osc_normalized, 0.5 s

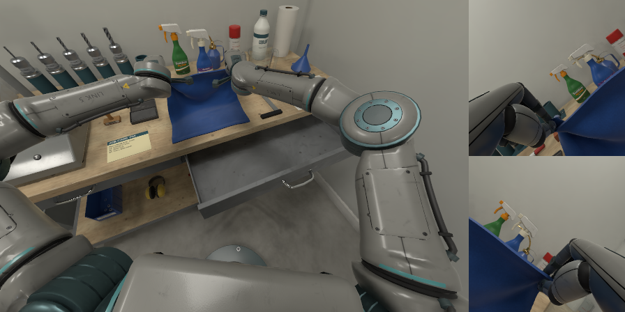R 778 95 294, 65 19 -74, 70 21 68, 0, tips 16 43 122, 22 54 121, 3 50 124, -12 48 120, -28 50 106. L 653 313 309, 51 25 -82, -73 -37 -57, 0, tips 17 -48 121, 16 -61 122, 7 -33 71, -8 -29 64, -17 -31 56. Camera 123 7 609, 58 6 -81, 10 -100 0

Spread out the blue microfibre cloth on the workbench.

[0.228, 0.131, -0.376, 0.020, -0.045, 0.002, 1.00, 0.000, 0.000, 0.000, 0.000, 0.000, 0.000, 0.000, 0.000, 0.000, 0.000, 0.000, 0.000, 0.000, 0.000, 0.000, 0.230, 0.135, -0.426, -0.105, 0.216, 0.006, 1.00, 0.000, 0.000, 0.000, 0.000, 0.005, -0.006, 0.000, 0.000, 0.000, 0.000, 0.000, 0.000, 0.000, 0.000, 0.000]
